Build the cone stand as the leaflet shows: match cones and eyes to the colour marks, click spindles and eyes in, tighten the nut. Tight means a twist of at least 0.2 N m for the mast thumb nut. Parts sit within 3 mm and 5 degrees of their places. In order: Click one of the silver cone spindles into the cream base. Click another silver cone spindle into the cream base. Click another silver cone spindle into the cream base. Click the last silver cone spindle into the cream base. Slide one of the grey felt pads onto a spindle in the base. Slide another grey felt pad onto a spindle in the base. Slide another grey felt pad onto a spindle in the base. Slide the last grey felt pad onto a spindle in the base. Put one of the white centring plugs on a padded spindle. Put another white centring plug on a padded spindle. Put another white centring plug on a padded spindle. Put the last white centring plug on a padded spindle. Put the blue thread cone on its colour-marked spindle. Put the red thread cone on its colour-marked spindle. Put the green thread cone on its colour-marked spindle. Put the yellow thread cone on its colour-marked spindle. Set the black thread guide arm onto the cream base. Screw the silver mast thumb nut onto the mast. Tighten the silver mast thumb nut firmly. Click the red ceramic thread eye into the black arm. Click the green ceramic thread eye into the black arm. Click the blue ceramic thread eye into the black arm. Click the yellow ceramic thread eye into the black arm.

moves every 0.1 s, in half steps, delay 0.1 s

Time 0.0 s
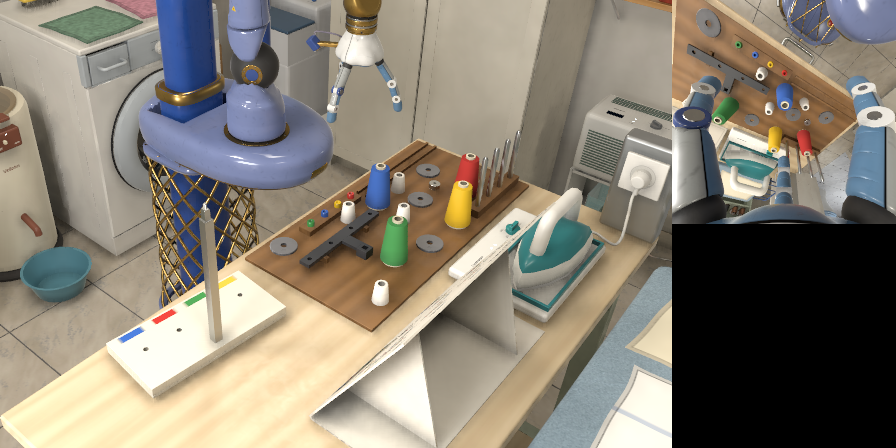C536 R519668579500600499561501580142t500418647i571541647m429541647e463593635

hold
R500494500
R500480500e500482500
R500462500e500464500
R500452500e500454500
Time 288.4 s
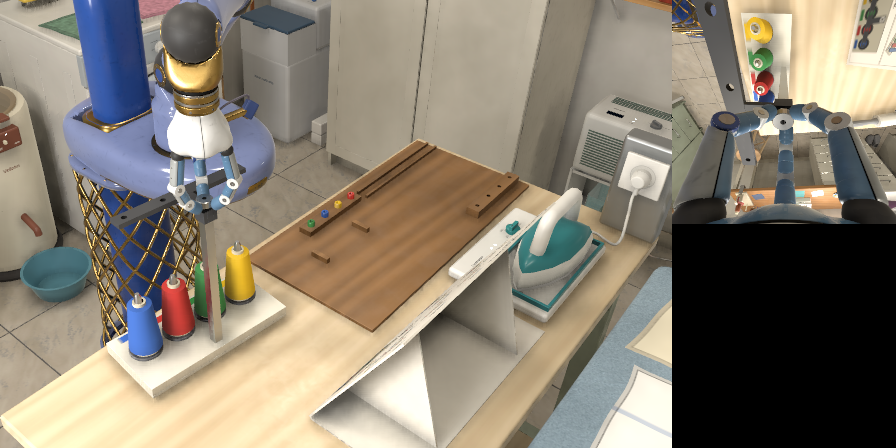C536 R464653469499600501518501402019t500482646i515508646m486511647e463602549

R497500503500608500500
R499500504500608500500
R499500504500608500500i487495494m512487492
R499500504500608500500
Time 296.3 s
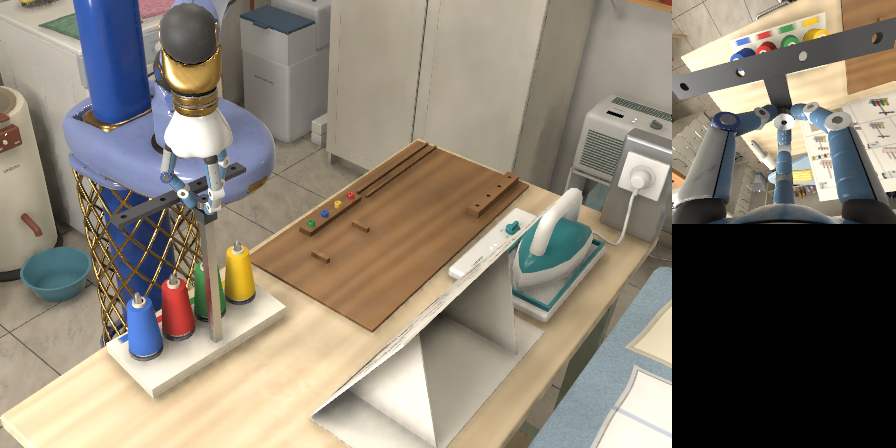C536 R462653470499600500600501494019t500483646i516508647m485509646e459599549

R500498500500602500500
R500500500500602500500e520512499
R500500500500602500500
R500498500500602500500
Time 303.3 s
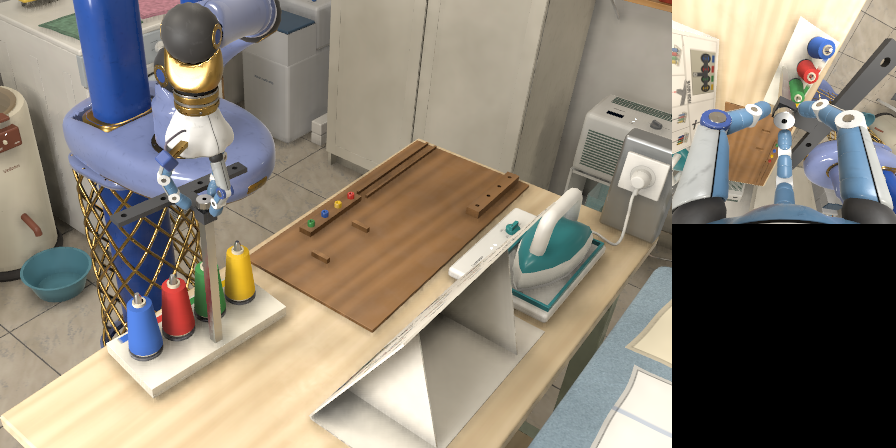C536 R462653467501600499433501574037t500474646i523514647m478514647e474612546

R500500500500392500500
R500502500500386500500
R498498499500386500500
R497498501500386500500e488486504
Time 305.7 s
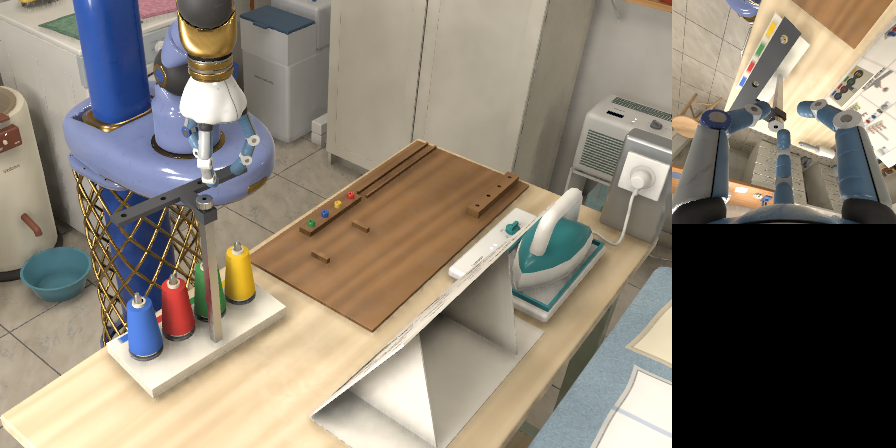C536 R469645481499600500578500437036t500474646i522513647m477513647e462594560

R547510592e491462582
R547518587
R536534566
R519546538
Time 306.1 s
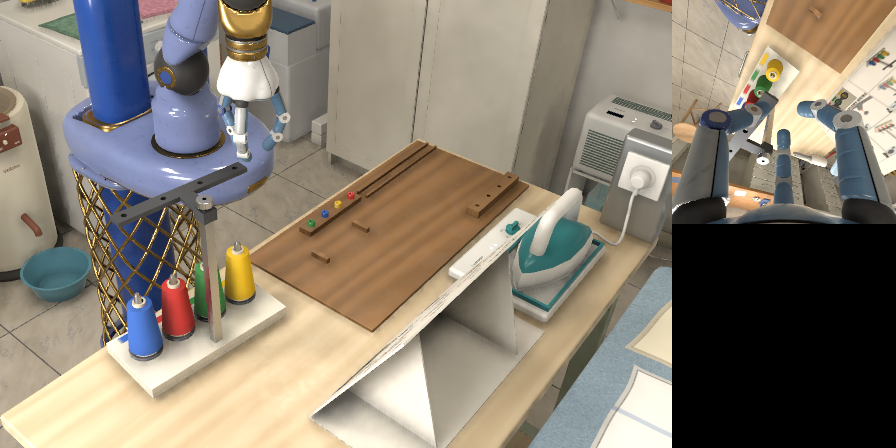C536 R479647500499600499578500437036t500474646i522513647m477513647e459585578

R507534514
R502512505502500501500
hold
hold
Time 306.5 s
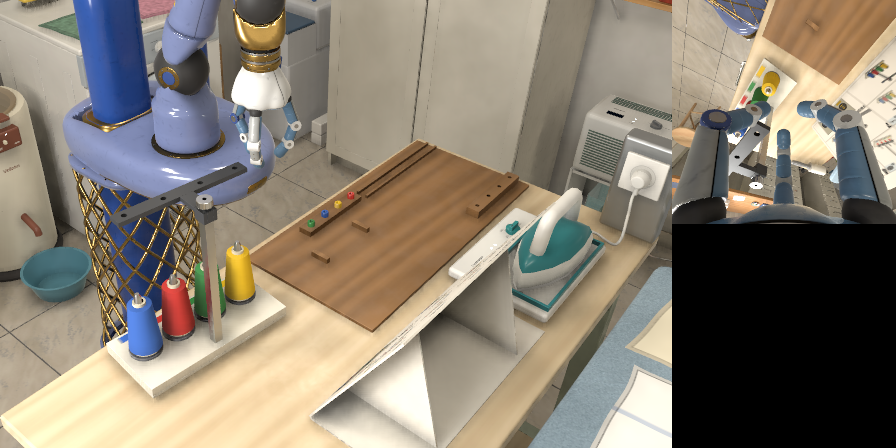C536 R481653505499600500578501437036t500474646i522513647m477513647e458583582

Rm500501500
Rt500492503i507504502m493504502
R500500500t500477505i523513505m478513505
Rt500458504i539522503m464521503
Rt500454498i538522499m459524498
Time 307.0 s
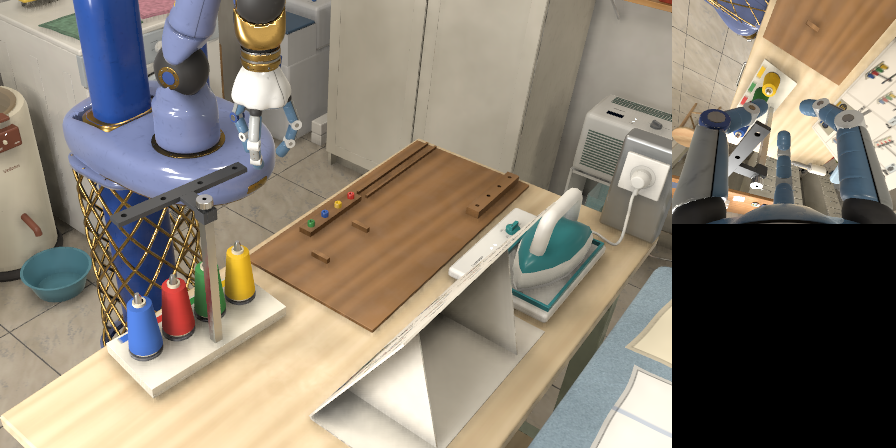C536 R481653505499600500578501437051t500466649i529517649m471517649e458584581

Rt500468496i530517495m470518495
Rt500481495m483510495
hold
hold
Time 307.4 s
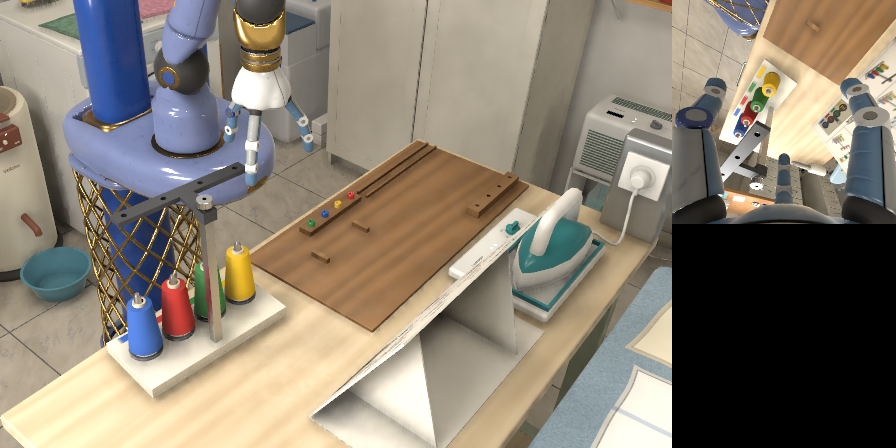C536 R481653505499600500578501437142t500421648i568539648m431540648e458584581

hold
R518522531500490500500t500505500i498499500m502499500
R533546563500480500500t500511500i493496500m507496500
R542558583500476500500t500512500i490495500m510494500
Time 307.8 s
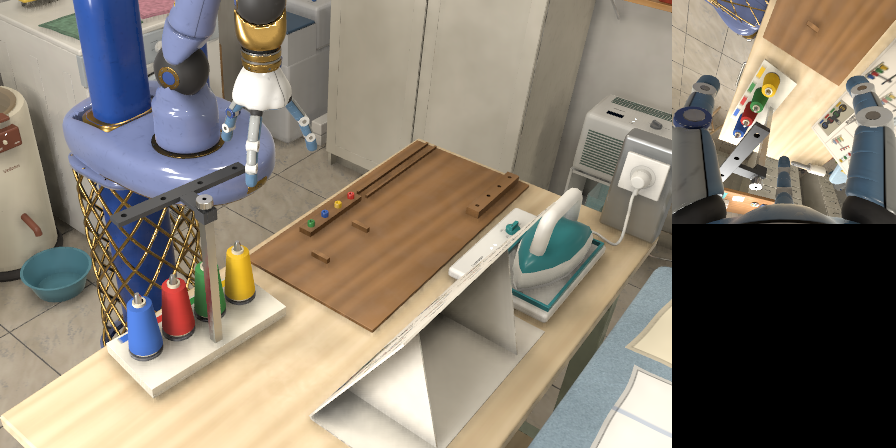C536 R483655507499600500579501439142t500418647i570540647m430541647e457583583

R543560582500476500500t500510499i491495499m509494499
R545564582500474500500t500508499i492495499m509495499
R543564582500472500500t500506500i491495500m510494500
R545562582501472498500t500505500i490494500m511494500
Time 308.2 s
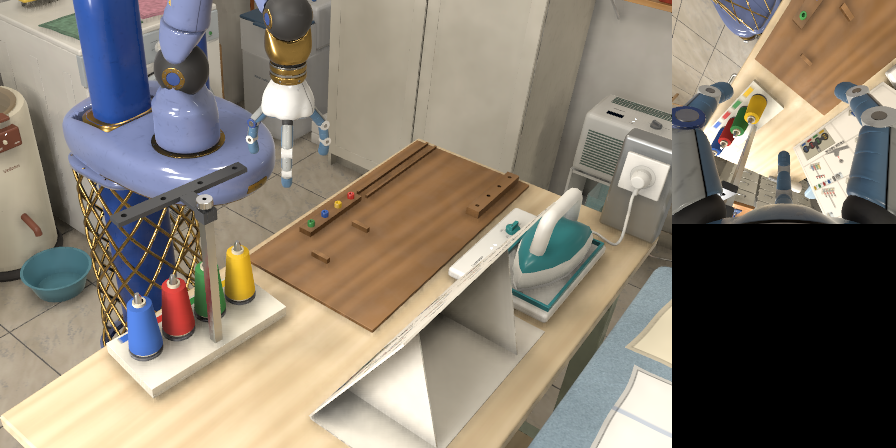C536 R491668524498600500589501455120t500432646i559534647m441534646e451580589

R544560580503474499500t500505500i490494500m511494500
R546562580502474501500t500507500i490494500m510494500
R546564580500474500500t500508500i490494500m511494500
R543564582501474498500t500508500i490494499m511494497e529508520
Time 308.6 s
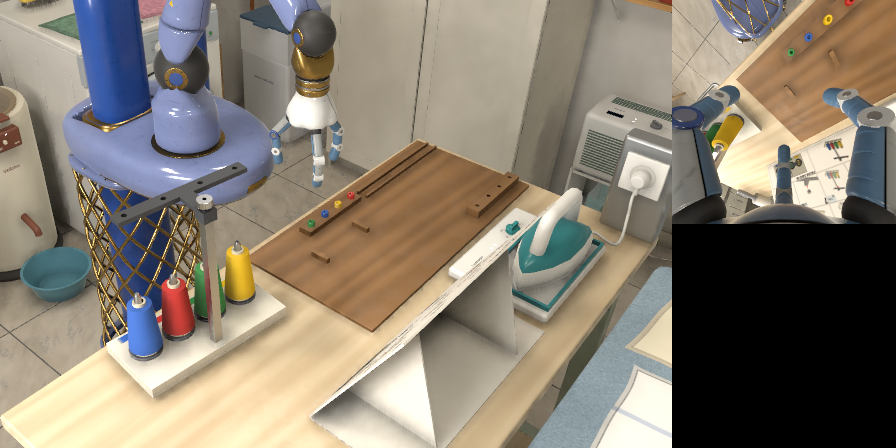C536 R500681542498600500596502473097t500439646i548527647m454527646e452580592

R542564583501472498500t500508500i490494495m510494493
R540562583501472498500t500509500i490494491m510494489
R540560583501474498500t500509500i489494487m511494489
R540560583503474499500t500511496i490494490m510494492
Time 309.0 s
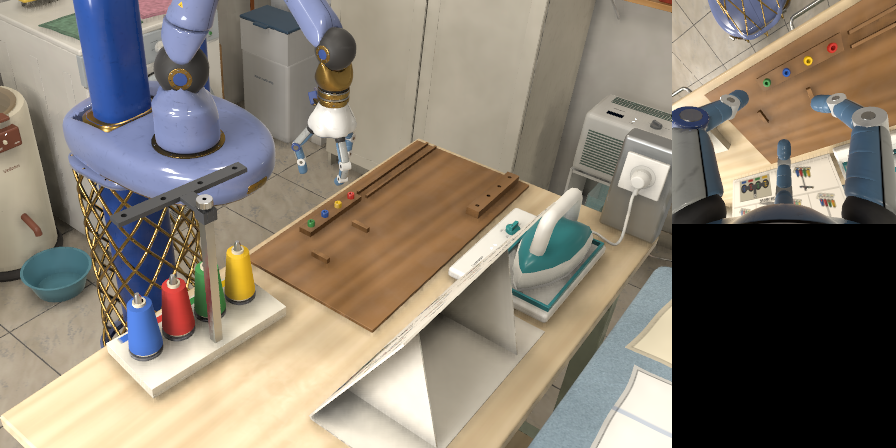C536 R508693557498600499600502490074t500447646i537521644m465520642e459582597

R543560582503474499500t500512491i490495494m510494496
R536552568501476498500t500512489i491495498m508495499
R528546554501478498500t500512490i495497500m505497500
R519548538501486498500t500510494i496497500
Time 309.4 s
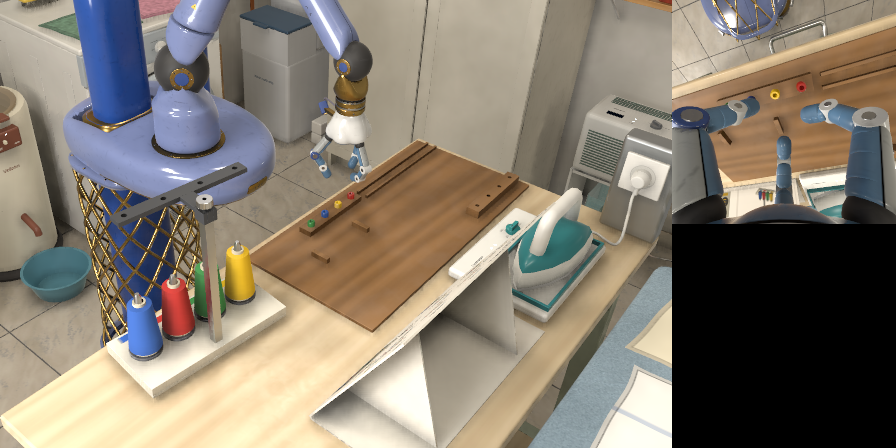C536 R517707575498600499599502511043t500464639i523514633m478513633e468586601

R515550523t500508497i498499500
R507534509t500506499
Rt500505500
R500500500t500499500i497498499m503498499
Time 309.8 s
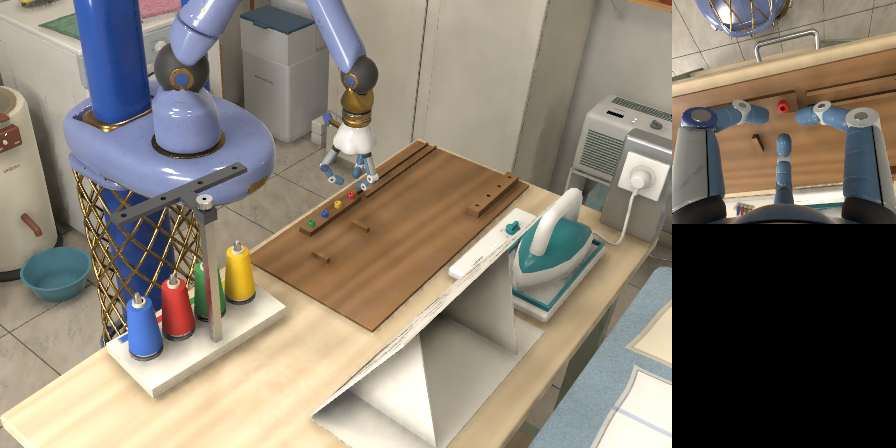C536 R521717581499600499599501517031t500474633i520511633m481511633e476590602

R500498500500500500500t500502500i499500500m501500500
hold
R500502500m499501500
R498514499i501500500
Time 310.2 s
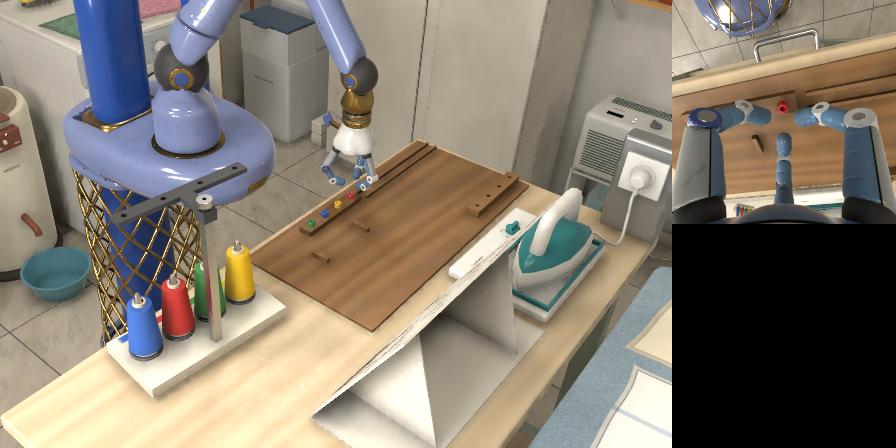C536 R521717581499600499599501517028t500477633i518511632m482511633e476590602

R498526499m499500500
R498532499
R498532499
R500526500
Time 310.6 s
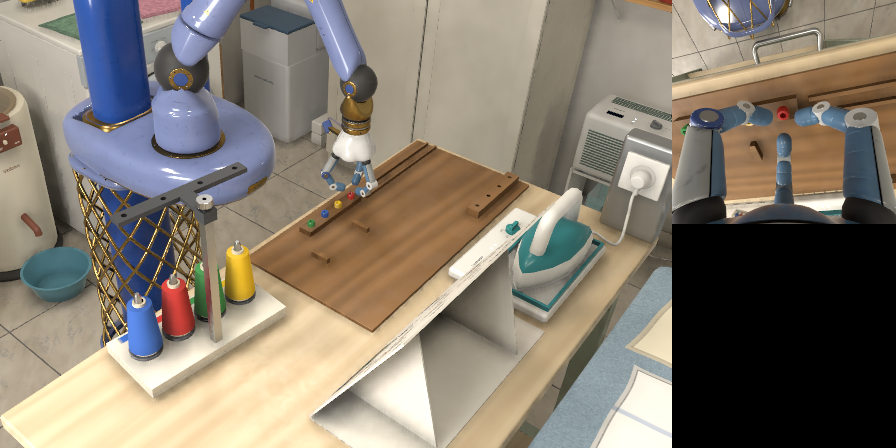C536 R520722581499600499599501517028t500478633i519511633m481511633e479592602

R500518500
R500508500
hold
R500500500
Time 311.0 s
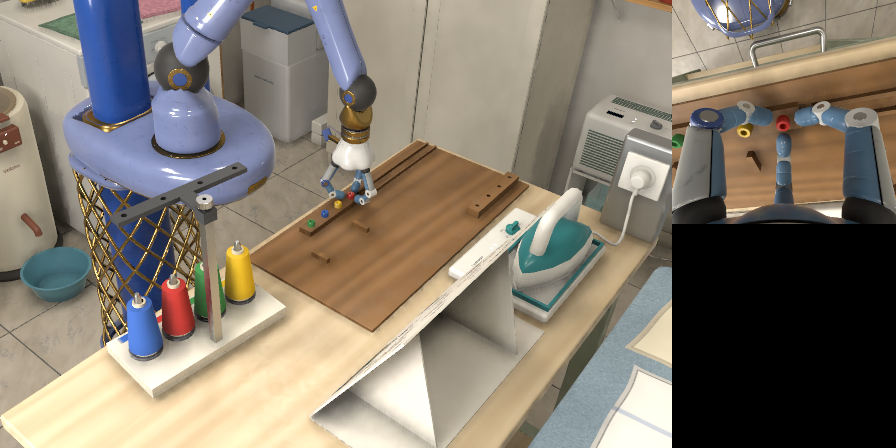C536 R520726581499600499599501517028t500478633i519511633m481511633e482594601

Rt500503500i498499500m502499500
Rt500505500i496498500m504497500
Rt500505500i496498500
Rt500504500i496498500m504497500
Rt500504500i496498500m505498500
